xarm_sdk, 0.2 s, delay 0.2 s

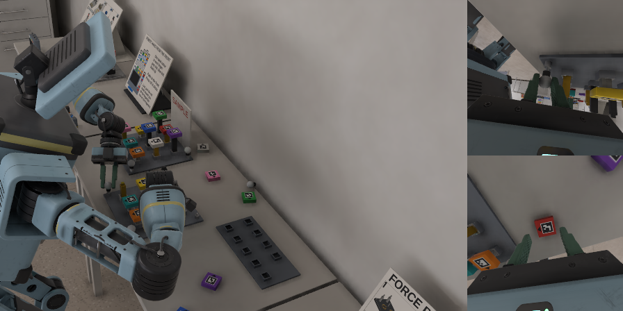R 359 -251 59, 0 0 -100, -14 -99 0, 57. L 311 88 51, -32 -67 -67, 90 -43 1, 23. Base. Camera -59 -1319 1114, 43 72 -55, 88 -48 6
right.set_servo_cartesian([358.6, -250.6, 59.4, 179.8, 0.0, -8.3])
right.set_gripper_position(443)
left.set_servo_cartesian([311.4, 87.9, 50.6, 179.5, 47.9, 64.1])
left.set_gripper_position(181)
base.move(0.0, 0.0, 0.0)

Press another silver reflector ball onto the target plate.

left.set_servo_cartesian([311.4, 87.9, 47.0, 179.5, 47.9, 64.1])
left.set_gripper_position(144)
